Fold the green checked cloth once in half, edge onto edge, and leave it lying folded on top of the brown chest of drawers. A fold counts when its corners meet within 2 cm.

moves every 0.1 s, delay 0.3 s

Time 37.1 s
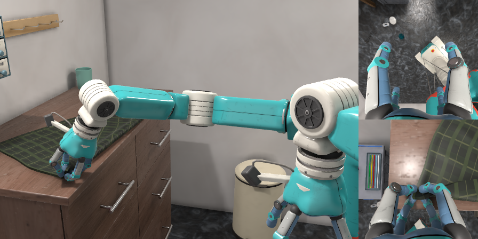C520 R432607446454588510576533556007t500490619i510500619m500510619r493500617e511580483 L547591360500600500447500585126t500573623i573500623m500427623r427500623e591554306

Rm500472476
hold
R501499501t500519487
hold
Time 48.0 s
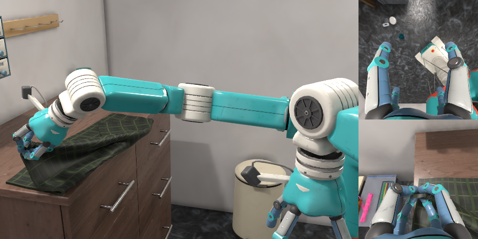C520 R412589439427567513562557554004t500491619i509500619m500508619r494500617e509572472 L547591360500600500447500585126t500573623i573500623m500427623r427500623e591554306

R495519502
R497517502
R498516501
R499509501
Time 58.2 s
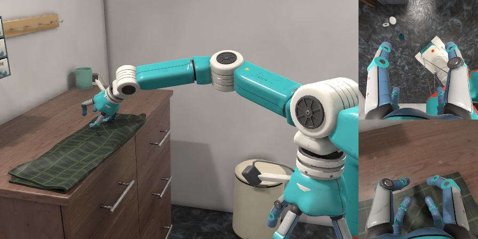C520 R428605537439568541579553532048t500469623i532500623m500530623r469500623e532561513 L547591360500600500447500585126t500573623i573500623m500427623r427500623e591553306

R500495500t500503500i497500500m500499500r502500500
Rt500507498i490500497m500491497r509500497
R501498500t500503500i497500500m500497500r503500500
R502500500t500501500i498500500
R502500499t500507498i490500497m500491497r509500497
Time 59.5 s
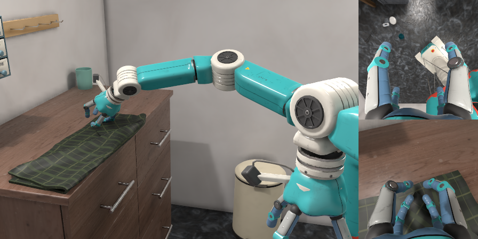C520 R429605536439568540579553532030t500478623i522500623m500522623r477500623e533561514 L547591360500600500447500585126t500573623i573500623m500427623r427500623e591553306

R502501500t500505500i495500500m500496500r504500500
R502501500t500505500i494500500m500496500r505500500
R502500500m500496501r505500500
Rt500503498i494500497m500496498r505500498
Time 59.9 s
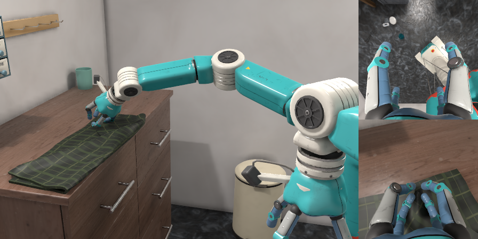C520 R430606536439568541579553532019t500484623i517500623m500517623r483500623e534561514 L547591360500600500447500585126t500573623i573500623m500427623r427500623e591553306

Rt500509495i486500492m500487493r514500493
Rt500502500i498500500m500496500r504500500
Rt500503499i496500498m500493497r507500497
Rt500511493i484500489m500480487r520500487
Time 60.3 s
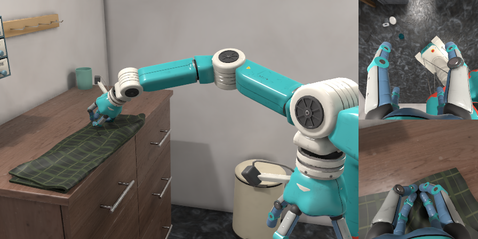C520 R430606536439568541579553532010t500489623i511500623m500513623r487500623e534560515 L547591360500600500447500585126t500573623i573500623m500427623r427500623e591553306

R501499500t500500501i501500502m500499500r502500500
Rt500506497i491500495m500487493r513500493
Rt500514491i481500487m500476484r524500484
Rt500502501i500500502m500500501r501500500
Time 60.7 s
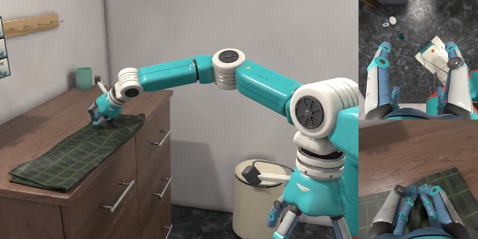C520 R430606536439568541579553532004t500493621i505500620m500510622r490500622e534560515 L547591360500600500447500585126t500573623i573500623m500427623r427500623e591553306

R501499500t500502502i500500503m500501501r499500501
Rt500503501i500500502r499500500
R501499500t500506499i494500502
Rt500508498i493500501m500499499
Ri492500500
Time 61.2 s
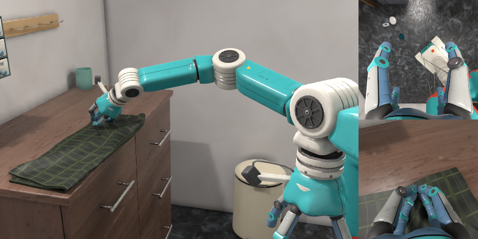C520 R430606536439568541579553532006t500492624i507500624m500512624r489500624e534560515 L547591360500600500447500585126t500573623i573500623m500427623r427500623e591553306

Rt500509495i487500494m500490496r509500496
Rt500520486i470500480m500476485r524500485
Rt500530476i457500463m500464471r535500471
Rt500533472i454500454m500461463r538500464
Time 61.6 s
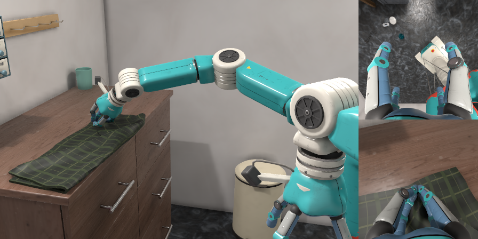C520 R430606536439568541579553532005t500493626i505500627m500512623r488500623e534560515 L547591360500600500447500585126t500573623i573500623m500427623r427500623e591553306

Rm500463464
Ri456500455r536500465
Rm500464465
hold
R501498500
R503492501
R507484504500502500500
R510479505501503500500
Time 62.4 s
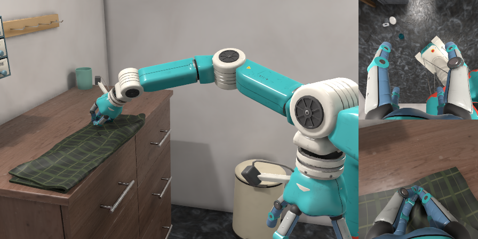C520 R430607536439568541579553532000t500494625i501500626m500508622r492500622e535560515 L547591360500600500447500585126t500573623i573500623m500427623r427500623e591553306

R510479505501503500500
R507485504500502500500
hold
hold
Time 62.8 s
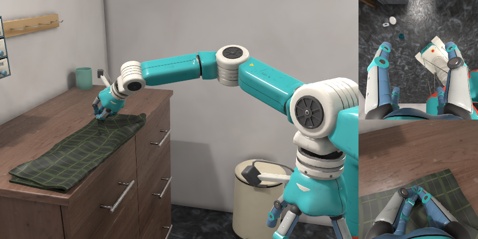C520 R433601537440568543580552530000t500494625i501500626m500508622r492500622e537558516 L547591360500600500447500585126t500573623i573500623m500427623r427500623e591553306

hold
hold
R512484499500503501500
R522471498501506501500
R526466499501507501500
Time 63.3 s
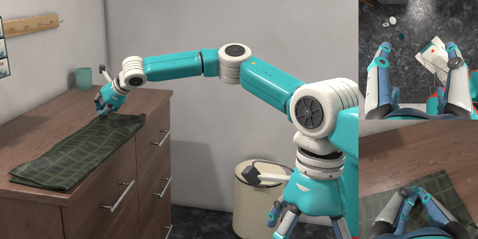C520 R434598538440568543580552529000t500494625i501500626m500508622r492500622e538557517 L547591360500600500447500585126t500573623i573500623m500427623r427500623e591553306

R523471500501507501500
R517478505501507501500
R512484510500507501500
R505492516500508501500
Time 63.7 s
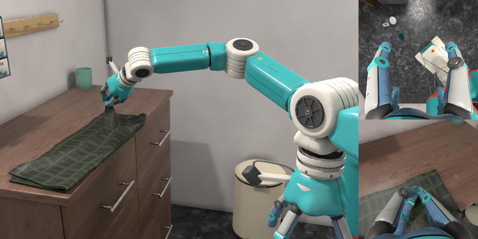C520 R442589537443566548581553524000t500494625i501500626m500508622r492500622e544553519 L547591360500600500447500585126t500573623i573500623m500427623r427500623e591553306

R499499521501509502500
R492507524501509503500
R488513526501508503500
R487517526501507502500
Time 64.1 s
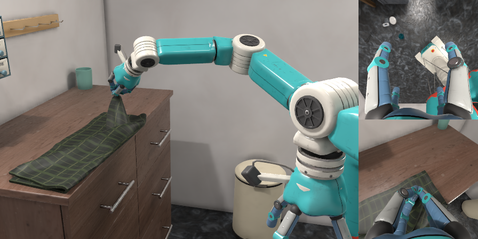C520 R447582541447565554583554515000t500494625i501500626m500508622r492500622e547551520 L547591360500600500447500585126t500573623i573500623m500427623r427500623e591553306

R487518525501505501500
R487519522
R487520519500501501500
R488519515
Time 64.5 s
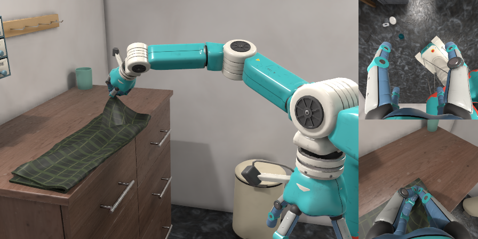C520 R442587552452563561582557506000t500494625i501500626m500508622r492500622e540555518 L547591360500600500447500585126t500573623i573500623m500427623r427500623e591553305

R490518513
R492517511
R493516509e486511489
R494514507
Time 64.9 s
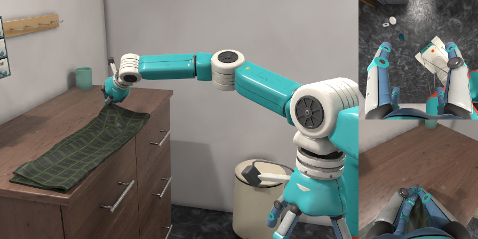C520 R436596560453562562582558504000t500494625i501500626m500508622r492500622e532562513 L547591360500600500447500585126t500573623i573500623m500427623r427500623e591553305

R496511505
R499507504
hold
hold
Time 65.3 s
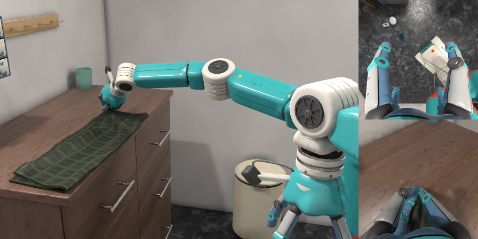C520 R433604564453562562582558504000t500494625i501500626m500508622r492500622e527567509 L547591360500600500447500585126t500573623i573500623m500427623r427500623e591553305

hold
hold
hold
hold
hold
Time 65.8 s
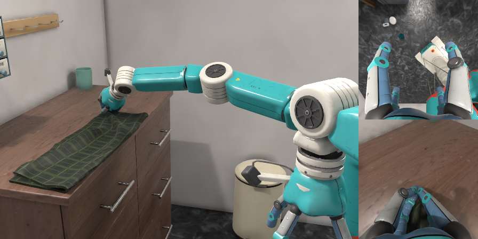C520 R432606564453562562582558504000t500494625i501500626m500508622r492500622e526569508 L547591360500600500447500585126t500573623i573500623m500427623r427500623e591553306

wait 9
R500498501t500531473i457500456m500465466r535500466
Rt500524482i467500472m500472478r528500478
R500497501t500506494i494500493m500491494r509500494
R500497501t500498499i507500498m500501501r500500501
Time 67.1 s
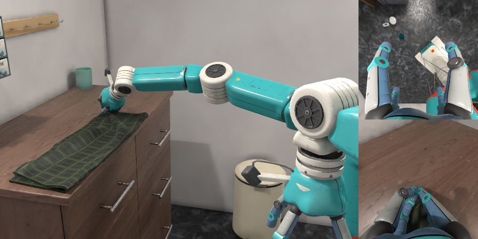C520 R432606565453562562582558504000t500494625i501500626m500508622r492500622e526569508 L547591360500600500447500585126t500573623i573500623m500427623r427500623e591553306

R500497501t500491499i518500499m500508501r492500501
R500497500t500497499i510500498m500502500r498500500
R500497501t500491500i513500499m500510500r491500499
R500496501t500497499i503500499m500503500r497500499
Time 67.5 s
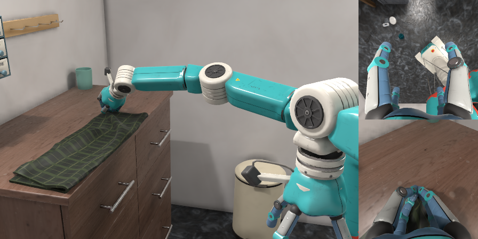C520 R432605565453562562582558504005t500492624i503500625m500510623r489500623e525569507 L547591360500600500447500585126t500573623i573500623m500427623r427500623e591553306

Rt500491500i508500500m500508500r492500500
R500497501t500496500i503500500m500503500r497500500
R500497502t500492500i508500500m500508500r492500500
R500497501r494500500
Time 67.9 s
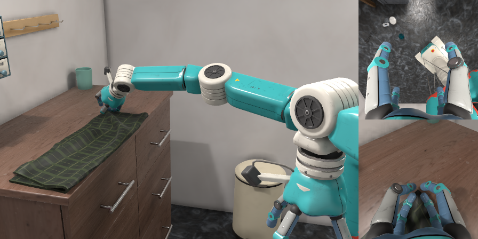C520 R432604565453562562582558504019t500484623i516500623m500517623r483500623e525569507 L547591360500600500447500585126t500573623i573500623m500427623r427500623e591553306

hold
R501498500t500498500
hold
hold
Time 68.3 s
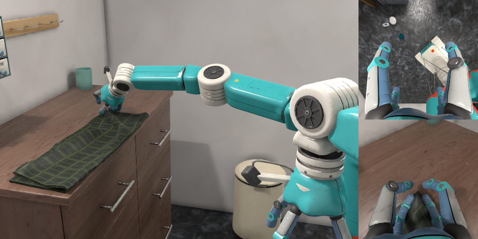C520 R431604565453562562582558504033t500477623i522500623m500523623r477500623e524570506 L547591360500600500447500585126t500573623i573500623m500427623r427500623e591553306

R502486498t500497500i503500500m500503500r497500500
R503474493t500496500i505500500m500504500r496500500
R505469484500497499500t500496500m500504500r496500500
R508472475500493498500t500496500i504500500m500504500r496500500
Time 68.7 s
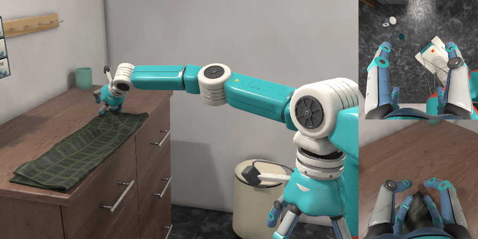C520 R432603565453562562582558504037t500475623i525500623m500525623r475500623e524570506 L547591360500600500447500585126t500573623i573500623m500427623r427500623e591553306

R510475468499490498500
R511477462499489498500t500498500i503500500m500503500r497500500
R509480457499489497500i502500500
R507484455499489497500t500499500m500501500r499500500
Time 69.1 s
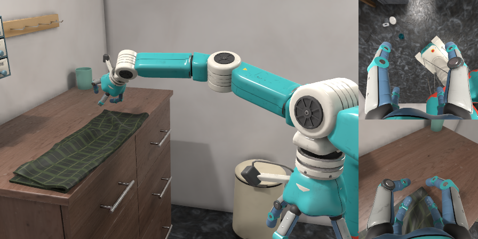C520 R434592557450563559582556510046t500470623i530500623m500530623r470500623e530561511 L547591360500600500447500585126t500573623i573500623m500427623r427500623e591553306

R504488454499490498500
R501490453499490499500
R498493451499491500500
R496494450499491500500
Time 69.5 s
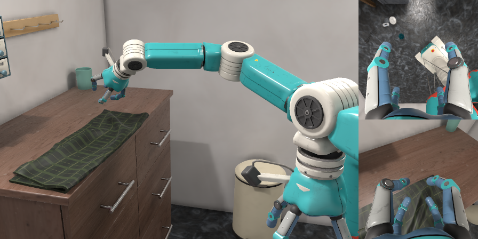C520 R438584538443565550581553523050t500469623i532500623m500532623r468500623e539555517 L547591360500600500447500585126t500573623i573500623m500427623r427500623e591553306

R495495450499491500500
R495495451500491499500
R495495451500491499500
R495495451499491500500
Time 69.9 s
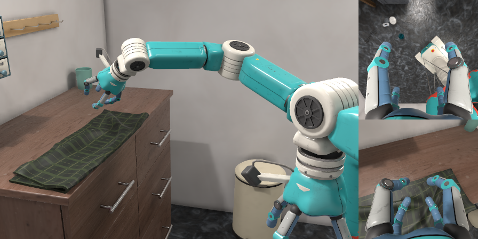C520 R436582517437566541578553533050t500468623i532500623m500532623r468500623e539554516 L547591360500600500447500585126t500573623i573500623m500427623r427500623e591553306

R496495451499491500500
R496496450500491500500
R495496450500491500500e484501483
R495496454500491499500
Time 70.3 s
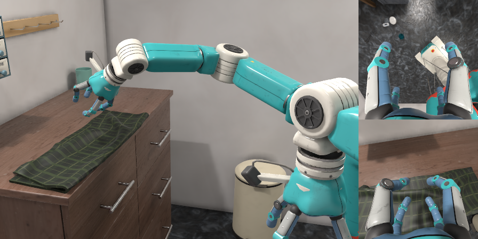C520 R434580495433566532573553543050t500468623i532500623m500532623r468500623e533556512 L547591360500600500447500585126t500573623i573500623m500427623r427500623e591553306

R498495471
R500498490499498500500
hold
hold
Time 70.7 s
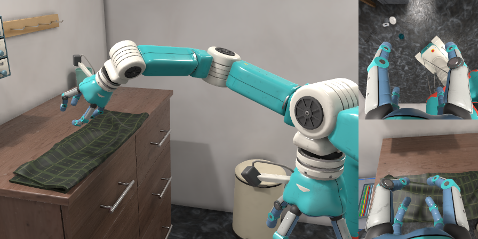C520 R432579475430567524567552552050t500468623i532500623m500532623r468500623e527557505 L547591360500600500447500585126t500573623i573500623m500427623r427500623e591554306

R495500497494504501500
R489501493488509502500
R486503490485510502500
R486502490485510502500
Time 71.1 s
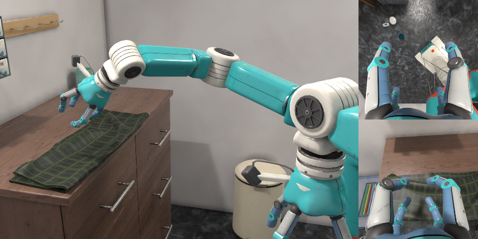C520 R432579474429567523567553551050t500468623i532500623m500532623r468500623e526557504 L547591360500600500447500585126t500573623i573500623m500427623r427500623e591553306

R486502491485510502500
R486502491485510502500
R486503491486510502500
R487502491486510502500
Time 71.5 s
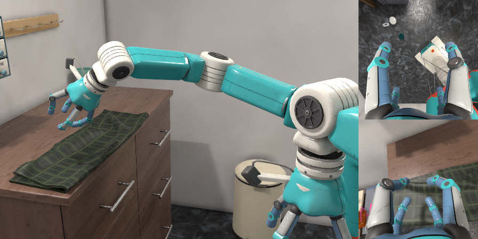C520 R425580469431570518572564528050t500468623i532500623m500532623r468500623e522559499 L547591360500600500447500585126t500573623i573500623m500427623r427500623e591554306

R487502491485510502500
R486502491485510502500
R486503491485510502500
R486502491485510502500
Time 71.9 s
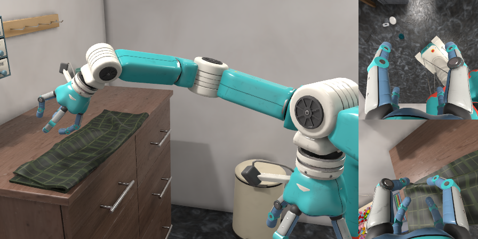C520 R419582465431571513572569503050t500468623i532500623m500532623r468500623e518561493 L547591360500600500447500585126t500573623i573500623m500427623r427500623e591554306

R487503491486510502500
R487504491486510502500
R487506492485510502500
R487508493485510502500
